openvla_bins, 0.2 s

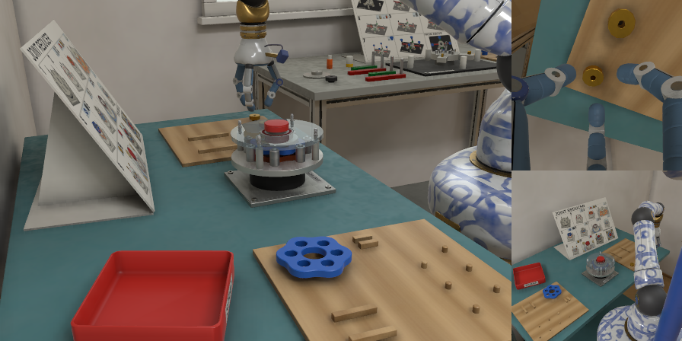R -2 -161 1273, 2 93 36, -97 11 -23, 45, tips 0 -31 147, 27 15 147, -26 15 147. Base. Camera 361, -3 -93 -36

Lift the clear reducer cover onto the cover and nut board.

130 123 95 128 116 124 135 128 119 128 135 132 128 121 133 128 128 128 128
